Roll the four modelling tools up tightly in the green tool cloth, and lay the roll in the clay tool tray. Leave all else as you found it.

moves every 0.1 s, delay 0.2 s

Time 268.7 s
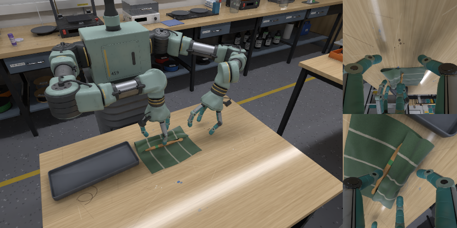C537 R484644412502600497455503589083t500450647i543525647m457525647e419582383 L526641423462591481579521443089t500553647i545474647m454474647e571599500

R502492497
R502494496502500501500
R502496494502500501500
R502497494503500501500
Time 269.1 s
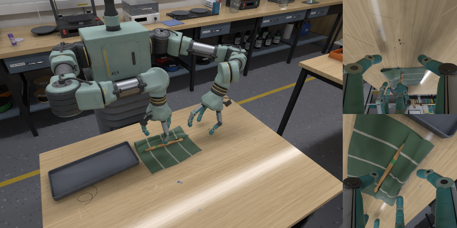C537 R485642411500600500455501589083t500450647i543525647m457525647e420580383 L526641423462591481579521443089t500553647i545474647m454474647e571599500

R502498493503500501500
R502499493503500501500
R502501494502500501500
R501501496
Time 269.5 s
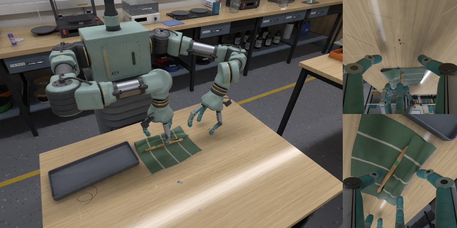C537 R486641408499600503455496589083t500450647i543525647m457525647e420580384 L526641423462591481579521443089t500553647i545474647m454474647e571599500

R500500498501500500500
R499499500
hold
R498499501
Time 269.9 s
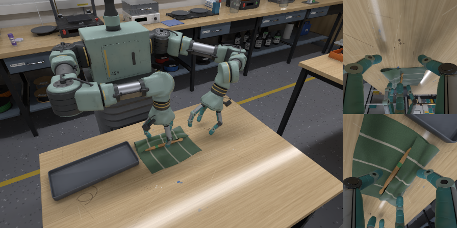C537 R487642407498600505455495589083t500450647i543525647m457525647e421581384 L526641423462590481579521443089t500553647i545474647m454474647e571599500

hold
R498500501
R498501501
R498502502
R498502503
R498502503
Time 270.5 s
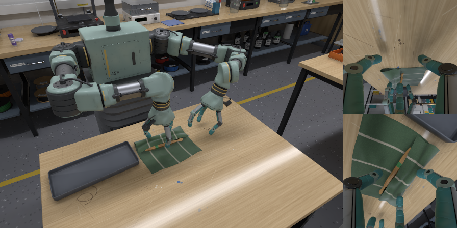C537 R487642407498600505455495589083t500450647i543525647m457525647e420581384 L526641423462591481579521443089t500553647i545474647m454474647e571599500

R498502503
R497502503
R497502503
R497502503
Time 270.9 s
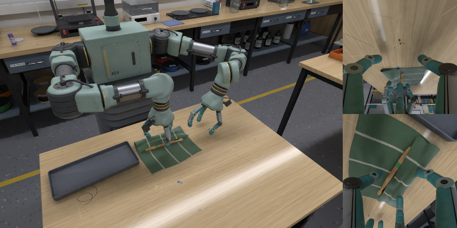C537 R486643408498600505455495589083t500450647i543525647m457525647e420582383 L526641423462591481579521443089t500553647i545474647m454474647e571599500

R498502503
R498502502
R498502502
hold
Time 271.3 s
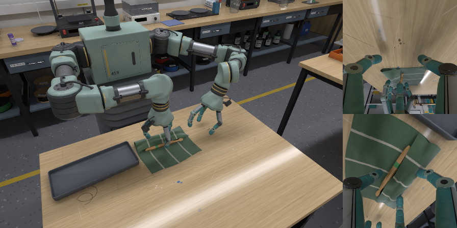C537 R486645409498600505455495589083t500450647i543525647m457525647e420583383 L526641423462591481579521443089t500553647i545474647m454474647e571599500

R498500501
hold
hold
R499500500499500500500
R500500500498500499500
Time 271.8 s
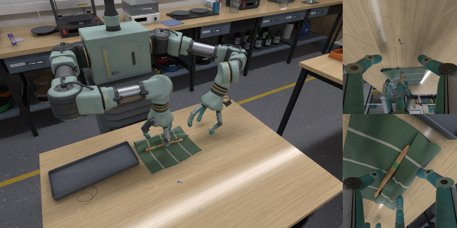C537 R486645409498600505455495589083t500450647i543525647m457525647e420583383 L526641423462591481579521443089t500553647i545474647m454474647e571599500

R500501500
R499501500498500499500m499500500
R498501501498500499500
R498501501
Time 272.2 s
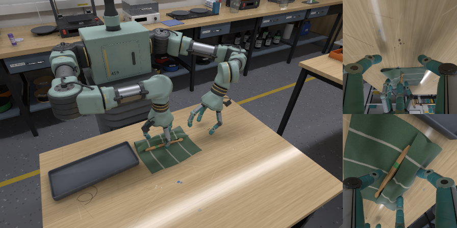C537 R486646409499600503455496589084t500450647i543525647m457525647e420583383 L526641423462591481579521443089t500553647i545474647m454474647e571599500

R498501501499500499500
R498502502499500499500
R498501502498500499500
R498501502498500499500
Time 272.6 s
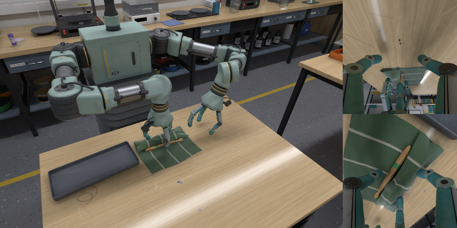C537 R486647409500600502455498589084t500450647i543525647m457525647e420584383 L526641423462591481579521443089t500553647i545474647m454474647e571599500

R499501502498500499500
R498501502
hold
hold
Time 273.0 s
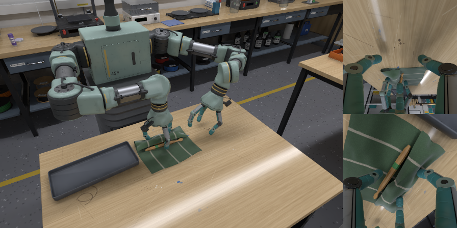C537 R486648410501600499455501589084t500450647i543525647m457525647e420584383 L526641423462591481579521443089t500553647i545474647m454474647e571599500

R499499501
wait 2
R498499501
R498499502
R497499503
R497499503
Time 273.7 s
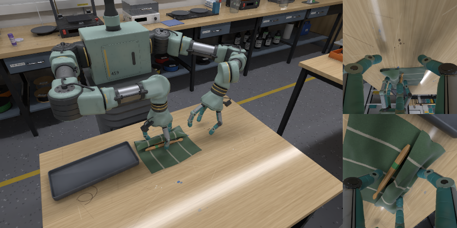C537 R486648410501600499455501589084t500450647i543525647m457525647e420584383 L526641423462591481579521443089t500553647i545474647m454474647e571599500

R497499504
R497499504
R497499504
R497498504
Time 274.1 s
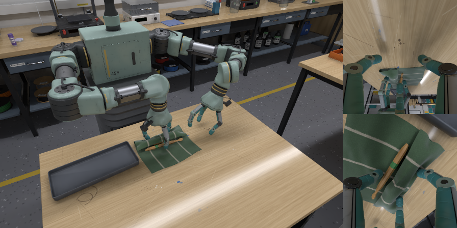C537 R485648411501600499455501589084t500450647i543525647m456525647e420584383 L526641423462591481579521443089t500553647i545474647m454474647e571599500

hold
R498499503
R498499503
R497499504
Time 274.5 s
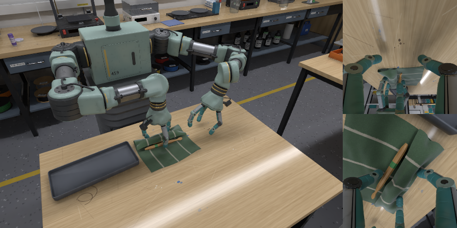C537 R484648412501600499455501589084t500450647i543525647m456525647e420584383 L526641423462591481579521443089t500553647i545474647m454474647e571599500

hold
R498499503
hold
hold
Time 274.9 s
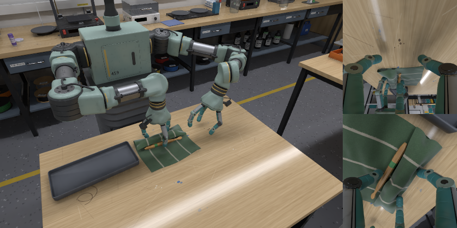C537 R484648413501600499455501589084t500450647i543525647m456525647e420585383 L526641423462591481579521443089t500553647i545474647m454474647e571599500

Rm500501500
hold
hold
hold
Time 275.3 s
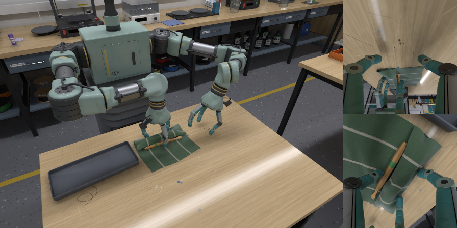C537 R484648413501600499455501589084t500450647i543525647m457525647e420585383 L526641423462591481579521443089t500553647i545474647m454474647e571599500

hold
R498498500
R499495500
R499492499
R500488499
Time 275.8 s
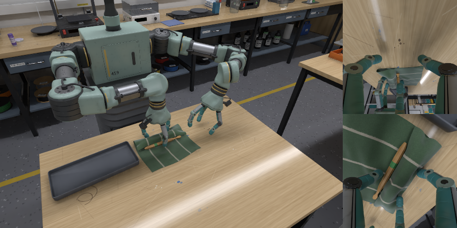C537 R484648413501600499455501589084t500450647i543525647m457525647e420584383 L526641423462591481579521443089t500553647i545474647m454474647e571599500

R500487499
R499490499
hold
hold
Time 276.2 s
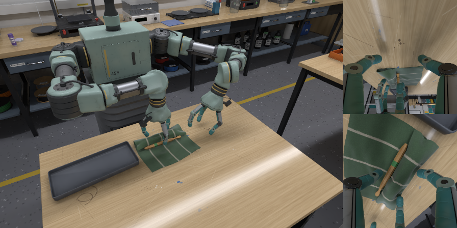C537 R484644413501600499455501589084t500450647i543525647m457525647e420582383 L526641423462591481579521443089t500553647i545474647m454474647e571599500

hold
R499496500t500504500i497498500m503498500
R499493500t500505500i496498500m504497500
R499492499t500505500i496498500
R500494498i495497499m504497499
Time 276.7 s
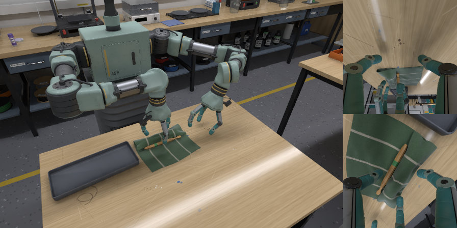C537 R484643413501600499455501589081t500452647i542524647m458525647e420581383 L526641423462591481579521443089t500553647i545474647m454474647e571599500

R501496497t500509499i488493498m511494498
R501497496t500501500i499499500m501500500
R501498496t500498500
R500500497i505503501
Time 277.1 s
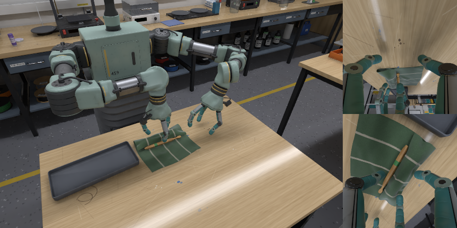C537 R485641412501600499455501589064t500459646i534520646m465520646e420580383 L526641423462591481579521443089t500553647i545474647m454474647e571599500

R500502498t500498500
R499504499
R499505500
R498505502
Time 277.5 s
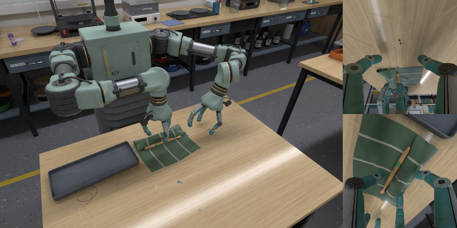C537 R485642410501600499455501589072t500456646i538522647m462522647e420580383 L526641423462591481579521443089t500553647i545474647m454474647e571599500

R497504503
R497504504
R497504504
R498504503
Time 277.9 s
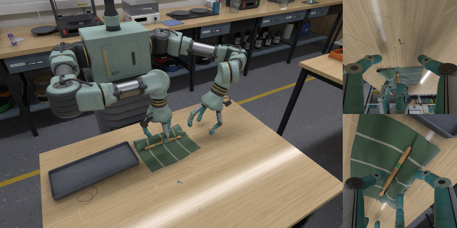C537 R485644411501600499455501589072t500456646i538522647m462522647e420582383 L526641423462591481579521443089t500553647i545474647m454474647e571599500

R498503503
R498504503
R498504503
R498504502
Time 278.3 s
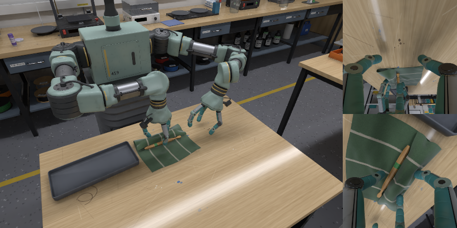C537 R485646412501600499455501589072t500456646i538522647m462522647e420583383 L526641423462591481579521443089t500553647i545474647m454474647e571599500

R498502501
R498501501
hold
hold
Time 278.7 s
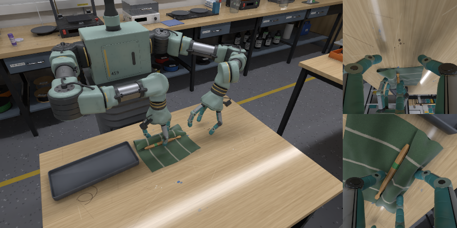C537 R484647412501600499455501589072t500456646i538522647m462522647e420584383 L526641423462591481579521443089t500553647i545474647m454474647e571599500

hold
R499496500
R498494500501500500500
R498492500
R497492501
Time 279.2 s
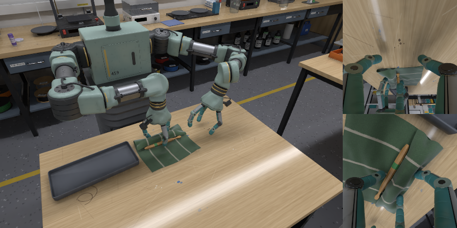C537 R484647412501600499455501589072t500456646i538522647m462522647e420584383 L526641423462591481579521443089t500553647i545474647m454474647e571599500

R497493501
R496494502
hold
hold
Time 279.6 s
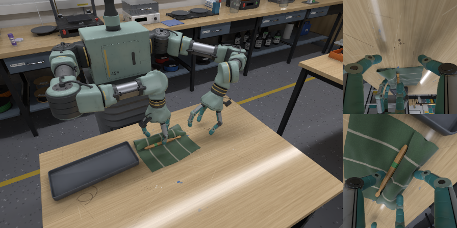C537 R484645413501600500455500589072t500456646i538522647m462522647e419582383 L526641423462591481579521443089t500553647i545474647m454474647e571599500

hold
Rt500504500i496498500m503498500
Rt500505500i496497500m504497500
Rt500505500i496497500
Rt500505500i495497500m504497500
Rt500505500i495498500m504498500
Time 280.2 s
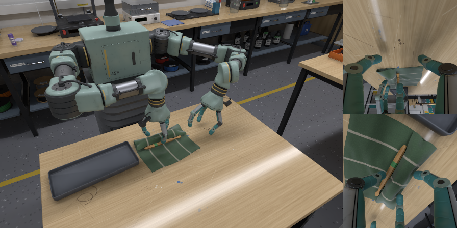C537 R483644413501600500455500589066t500459647i535520647m464520647e419582383 L526641423462591481579521443089t500553647i545474647m454474647e571599500

Rt500505500i495498500m504498500
Rt500505500i495497500m504498500
Rt500505500i495497500m504498500
Rt500505500i495497500m504498500
